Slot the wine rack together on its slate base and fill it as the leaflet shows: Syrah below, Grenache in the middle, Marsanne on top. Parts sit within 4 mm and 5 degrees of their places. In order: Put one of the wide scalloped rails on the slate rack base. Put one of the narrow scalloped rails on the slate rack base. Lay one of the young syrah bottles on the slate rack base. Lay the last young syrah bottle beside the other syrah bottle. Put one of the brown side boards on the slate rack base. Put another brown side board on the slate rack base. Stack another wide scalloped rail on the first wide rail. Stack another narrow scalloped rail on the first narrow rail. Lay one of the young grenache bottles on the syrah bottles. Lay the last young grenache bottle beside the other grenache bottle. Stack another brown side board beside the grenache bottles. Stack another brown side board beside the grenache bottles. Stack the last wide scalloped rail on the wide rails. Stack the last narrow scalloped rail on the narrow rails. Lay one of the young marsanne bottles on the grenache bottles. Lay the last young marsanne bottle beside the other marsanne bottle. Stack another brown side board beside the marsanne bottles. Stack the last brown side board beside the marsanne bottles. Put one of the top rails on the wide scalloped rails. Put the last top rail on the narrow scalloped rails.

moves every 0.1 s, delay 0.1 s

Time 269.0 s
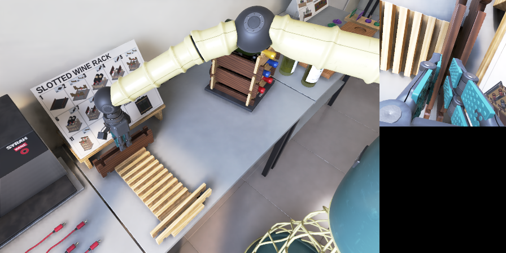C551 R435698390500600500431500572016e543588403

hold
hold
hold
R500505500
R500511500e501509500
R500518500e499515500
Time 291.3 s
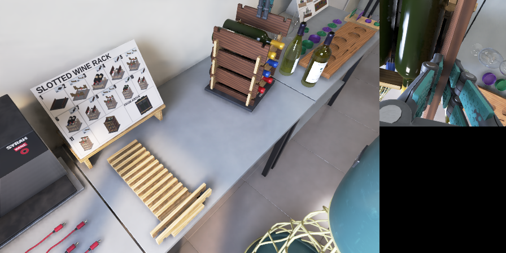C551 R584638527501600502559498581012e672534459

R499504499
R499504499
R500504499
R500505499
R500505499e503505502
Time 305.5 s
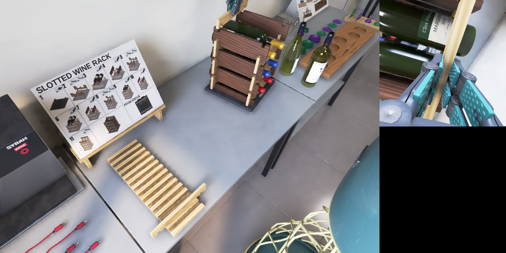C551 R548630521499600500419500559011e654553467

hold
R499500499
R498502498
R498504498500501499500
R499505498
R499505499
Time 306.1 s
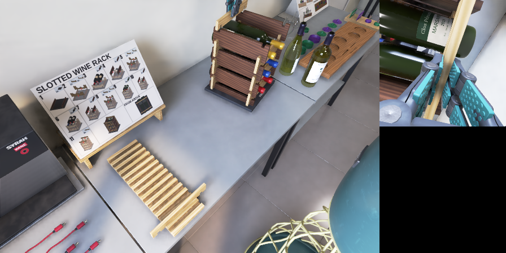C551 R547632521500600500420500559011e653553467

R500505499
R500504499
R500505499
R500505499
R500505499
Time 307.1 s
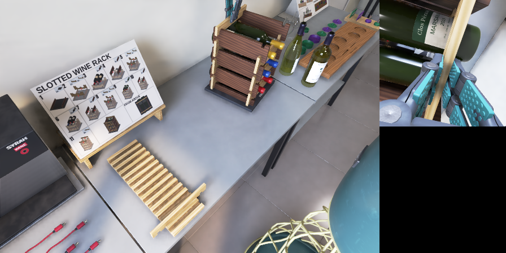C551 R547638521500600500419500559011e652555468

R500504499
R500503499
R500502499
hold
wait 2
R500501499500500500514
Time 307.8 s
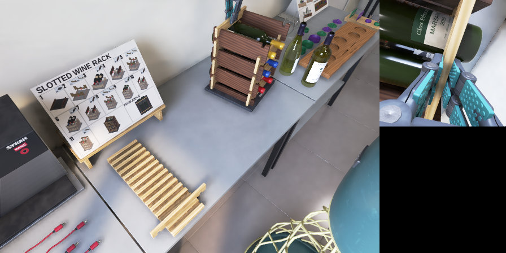C551 R547639521500600500419500559011e652556468

R500501500500500500511
hold
R499499499
R499497498
R499486499e502499500
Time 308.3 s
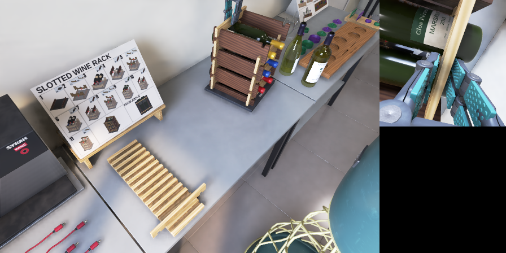C551 R547639521500600500419500559022e652556468

R499474498500500500494
R497467490
R494465478
R489476464
R485490454500501499500e501489496
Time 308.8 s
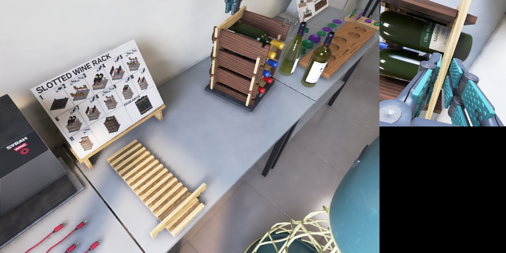C551 R544624512500600500419500559017e654548466

R484501450e499493497
R484507450499501500500e497493497
R485511450e494493497
R485512451499502500500e492496498
R484514450e489497498
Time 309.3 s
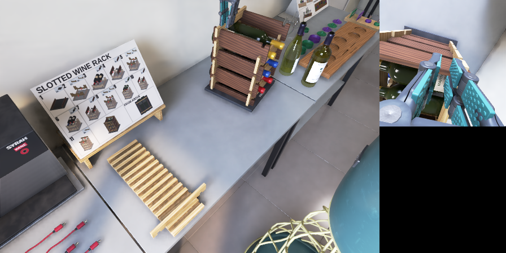C551 R536628484500600500421500561017e652544464

R484516451500501500500e486497498
R485516452500501500500e484497497
R485516452e482497497
R486517452499501500500e481498497
R486518453499502501500e479498496
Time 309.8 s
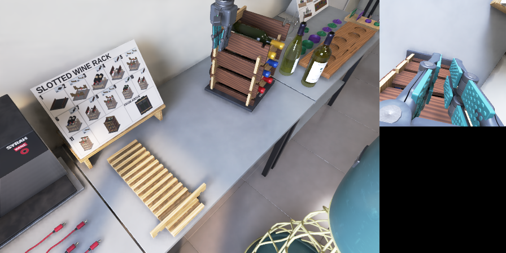C551 R528637458501600500422500563016e642542462

R486519453e477498495
R486519452500501500500e474499495
R487519452500501500500
R486519453499502500500
R486518454e469501492
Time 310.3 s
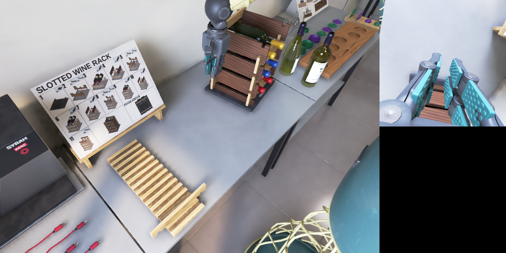C551 R520648431500600500424500565017e626541458

R487519454500501500500e468503491
R486520453500501501500e466503489
R485520453499501501500e464503487
R484519453499501500500e462504485
R485519454500501500500e462506484
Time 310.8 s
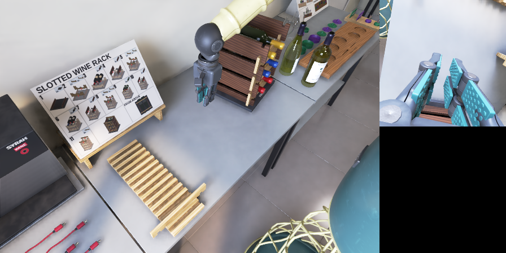C551 R513659405500600500426500567017e606542451

R486520454500502501500e463506483
R487520454e463506481
R487521454e462508479
R487521454500501500500e462510478
R486521455500502500500e463511477
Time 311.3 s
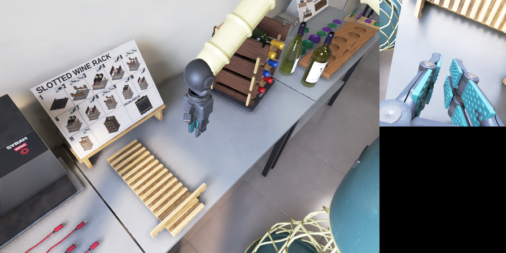C551 R505671380500600501427500569016e585546440

R486522455e463512475
R486522454499501501500e464513473
R486522454499501501500e465514472
R487524455500501500500e465517470
R487525456500501500500e466519469
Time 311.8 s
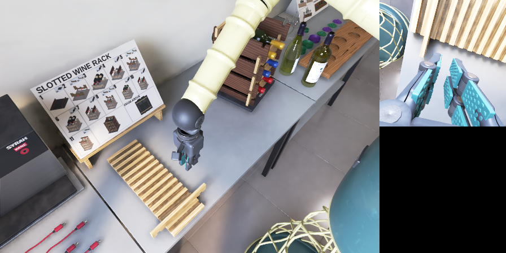C551 R497684355500600500429500571017e564554424

R487528457500501501500e469521470
R488529460500501501500e471522470
R491532466e475523473
R492533475e479525477
R495532486e486524486
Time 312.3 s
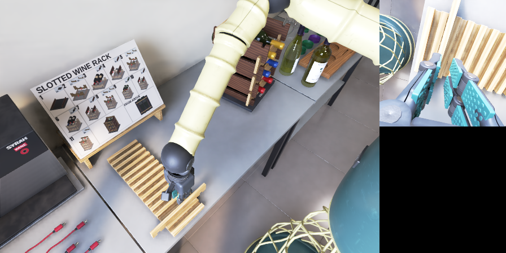C551 R491701334500600500430500572017e549567408

R498527495
R500515500
R501504500
hold
hold
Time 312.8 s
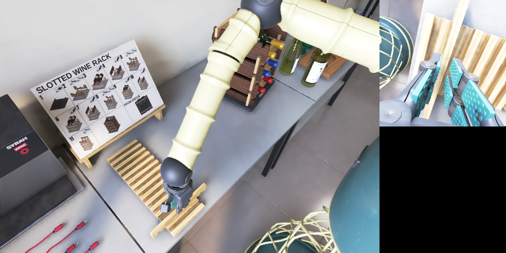C551 R491708333500600500430500571017e546572406

hold
hold
R501500501
R501500502
hold
hold
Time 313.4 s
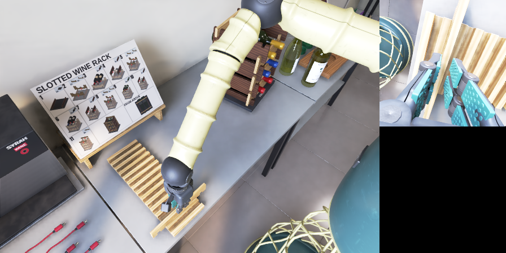C551 R491708334500600500430500571017e546572406

hold
R500506499500501500500
R499512500
R499517500e498513500
R500518500
R501515500
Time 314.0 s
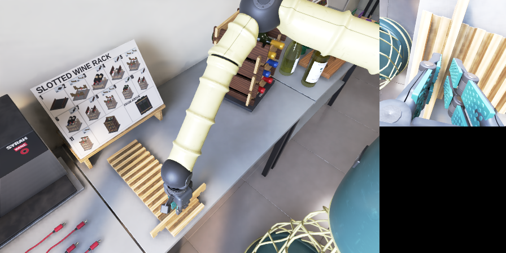C551 R491714333500600500431500572017e545578405

R500509500
R500505500
hold
hold
R500500499500500500484
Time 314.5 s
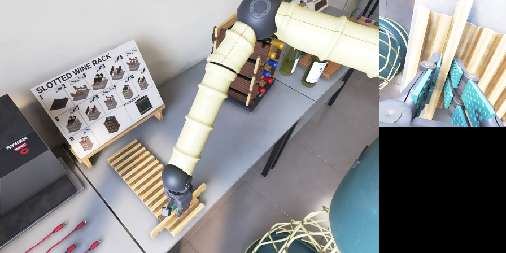C551 R491718334500600500431500572016e545579404

hold
hold
hold
hold
hold
R500489500
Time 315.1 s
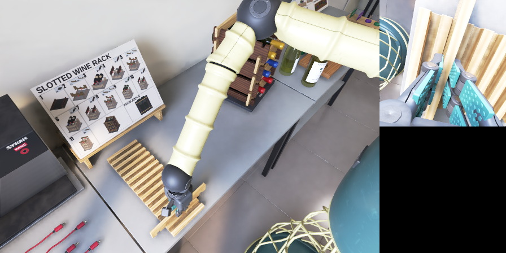C551 R491718333500600500431500572011e544579404

R500476500e506484507
R501465501e509478510
R503459504e511471510
R507456511e517467516
R513455521e523467523
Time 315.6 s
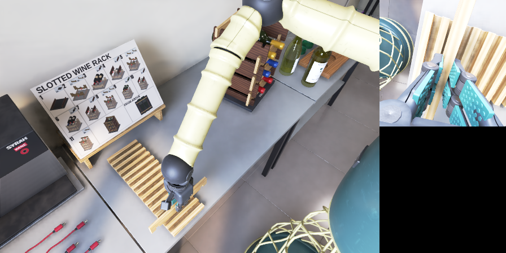C551 R492701335499600500431499572011e550565409

R518458529e528467527
R521463534e532469530
R523467536e535473531
R523468537e538475532
R524470538e539477530
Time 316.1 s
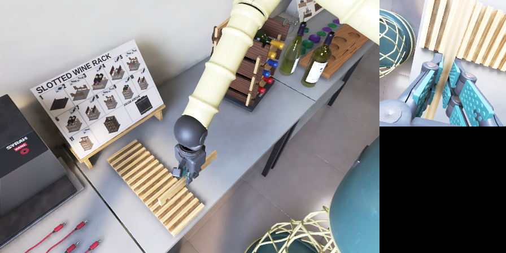C551 R502680352499600500431499572011e568549426

R524472539500499499500e541479529
R524473540e543481528
R524473540500498499500e544484527
R525473540e547484526
R526474540500498500500e549485524
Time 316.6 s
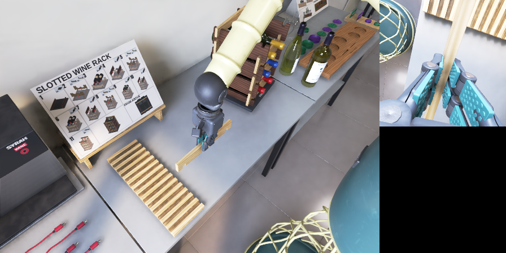C551 R516664374499600500429500570011e593538441

R527475541500498500500e551488523
R526474541501498499500e551490521
R526475541501498499500e551492518
R525475541500498499500e552493516
R526475541500498499500e552495515
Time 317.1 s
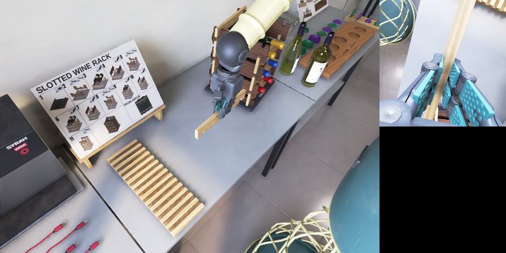C551 R530650396499600500426499567011e622533453

R526475542501498499500e552497513
R526476542501498499500e551499510
R526478541500498499500e551501508
R526478542500498499500e550502507
R526478542501498499500e548504505
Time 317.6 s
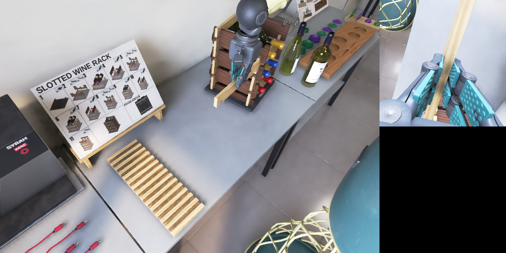C551 R544637419499600499423500564011e652533459

R526478542501498499500e546505503
R526478542500498499500e545507502
R526479542500498500500e543508501
R527480543501498500500e541508499
R527481543501498499500e538511499
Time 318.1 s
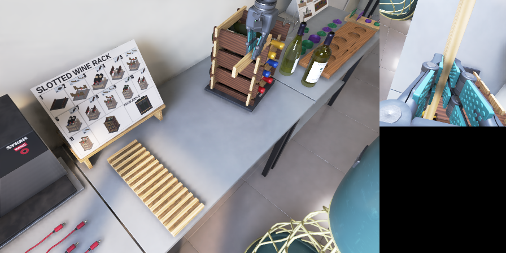C551 R559625442499600499421499561011e677537460

R528484543e535513499
R528485544501499499500e533512498
R528487545e531513498
R528490545e528515498
R529493545
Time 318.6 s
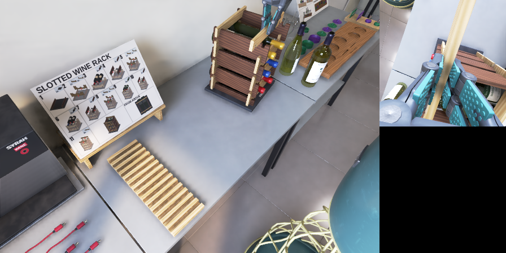C551 R574616466499600500419499559011e696545459

R529500545
R527508543
R522520535
R515529525e509518503
R508531513
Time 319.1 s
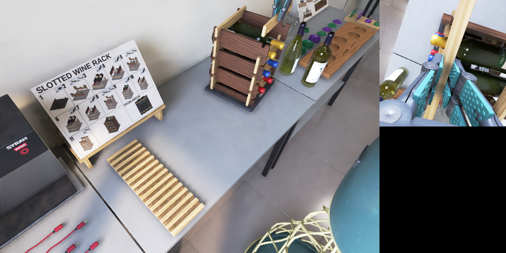C551 R588621488499600500419500559011e705554459

R502526504
R500514500
hold
hold
hold
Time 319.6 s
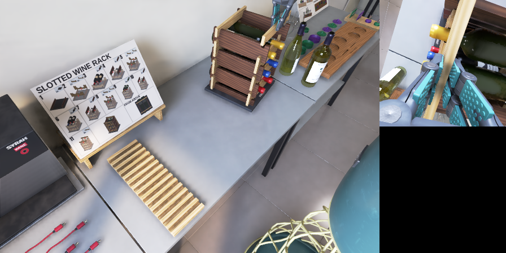C551 R590630490500600500419500559011e705556460

hold
hold
R499499498
hold
hold
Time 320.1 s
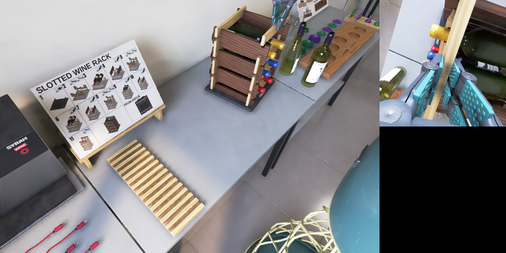C551 R590630490500600500419500559011e705556460

hold
R500501499
R500503499500500501500
R500504499
R500505499
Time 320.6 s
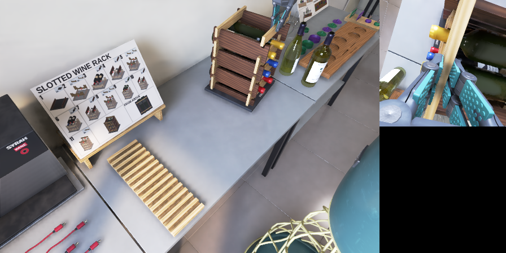C551 R590632490499600500419499559011e705557460

R499505499
R499505499
R500504499
R500504499501500501500
R500504499
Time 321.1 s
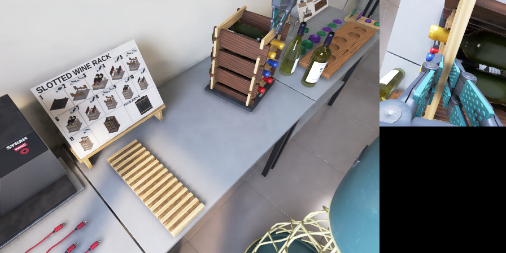C551 R590635490498600501419498559011e705557460

R500505499
R499505499
R499505499
R500505499
R500504499
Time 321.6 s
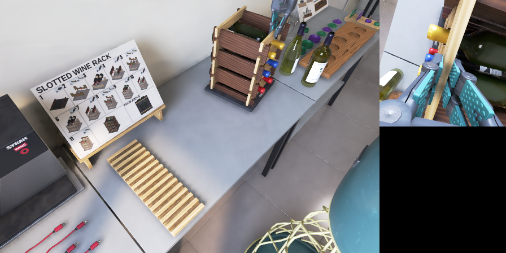C551 R590638490498600501419498559011e705558460

R500504499
R499505499
hold
R500502499
hold
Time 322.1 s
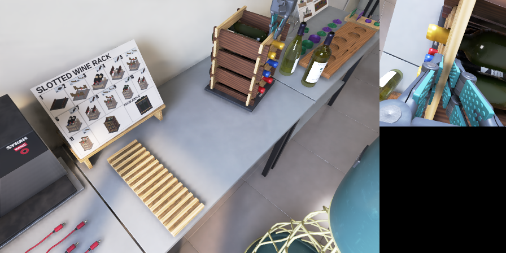C551 R590639490498600501419498559011e705558461

hold
R500501499
R499501499499500500514
R500501499499500500510
hold
R500499500
R499497499
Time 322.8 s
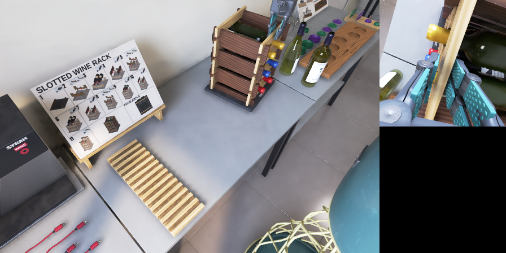C551 R590640490498600501419498559022e705558461

R499487499e502500499
R500476498e504499498
R502468495
R505463489500500499539
R509463479
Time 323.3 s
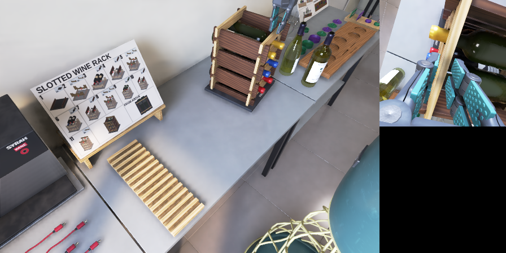C551 R590629489498600501419498559022e708556459

R513467471
R515473468500499500500
R514477469
R511482475e514506495
R508486481
